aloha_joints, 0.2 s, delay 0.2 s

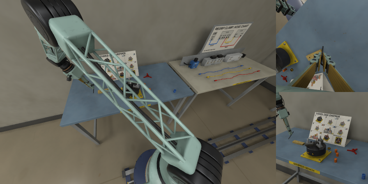R joints -38 56 72 -19 65 83, 801 466 101, 3 -35 -94, 58 77 -27, 6. Torso joints 167. Camera 55 189 745, 65 -17 -74, -26 -97 0
[-0.655, 0.974, 1.263, -0.333, 1.128, 1.446, 0.03, 0.167]

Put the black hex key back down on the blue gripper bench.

[-0.514, 1.064, 1.076, 0.139, 1.293, 0.929, 0.00, 0.167]
